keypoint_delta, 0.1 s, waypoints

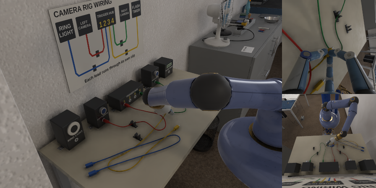R 101 633 847, 32 71 63, 93 -35 -8, 6, tips 0 -12 145, 6 4 142, -11 9 145. Base. Camera 1456, -2 54 84, 100 5 0

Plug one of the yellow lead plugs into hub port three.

R500500500506498499494503500t500507496i500500500m508489493 B500500500
